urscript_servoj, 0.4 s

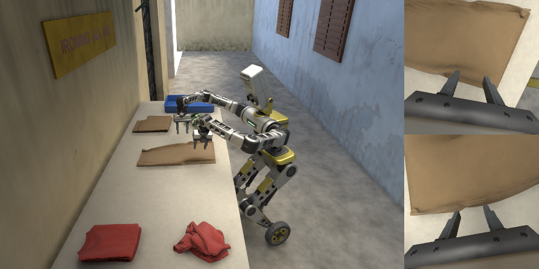R joints 109 47 -96 85 -72 88 -44, 507 -223 102, 8 19 -98, 99 -13 5, 52. L joints 101 23 -84 86 -76 84 -39, 477 12 101, 5 -30 -95, -97 22 -12, 52. Torso joints 233. Base. Camera 1029 1362 923, -35 -82 -45, -92 39 -1
servoj([1.9088, 0.8177, -1.6818, 1.4884, -1.2487, 1.5398, -0.7611]) # right
rq_move(133) # right
servoj([1.7632, 0.3991, -1.4674, 1.5009, -1.3249, 1.4631, -0.6816]) # left
rq_move(134) # left
set_torso([0.233])
set_base([0.000, 0.000, 0.0000])

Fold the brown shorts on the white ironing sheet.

servoj([1.9050, 0.7020, -1.6946, 1.4213, -1.2225, 1.5226, -0.7953]) # right
servoj([1.7648, 0.5226, -1.4662, 1.6154, -1.3338, 1.4599, -0.6129]) # left
set_base([0.004, 0.000, -0.0670])
